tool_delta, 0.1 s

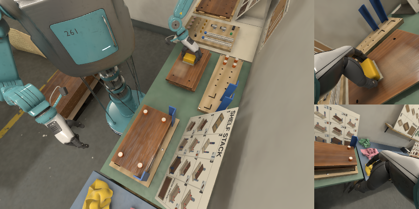R -322 586 169, 22 97 11, 40 1 -92, 47, tips 16 4 125, 16 89 125, 6 44 74. L 149 722 658, 4 100 -2, -90 4 44, 61, tips 13 -5 124, 24 -81 126, 6 -81 126. Base. Camera 808, -6 89 45, 100 6 0

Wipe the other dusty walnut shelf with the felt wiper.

R500500500500500500499t500500500i501500500m500500500 L523500502500500500485t503473497i499513498m500512497 B500500500
